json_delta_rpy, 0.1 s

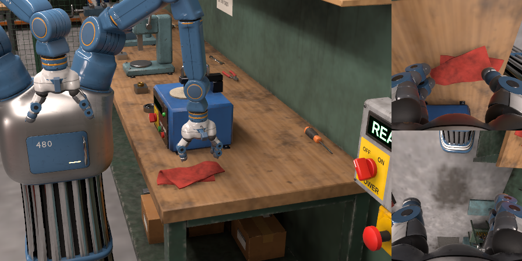R 447 16 1208, 0 0 -100, 0 100 0, 115, tips 0 -72 116, 15 70 117, -15 70 117. L 268 429 959, 0 4 -100, 0 -100 -4, 80, tips 0 52 116, 15 -51 117, -15 -50 118. Camera 1710 8 1682, -88 25 -40, 27 96 0

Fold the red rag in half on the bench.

{"right": {"position": {"x": -1.8, "y": 7.8, "z": -5.3}}, "left": {"position": {"x": 0.1, "y": 3.8, "z": 0.0}}}
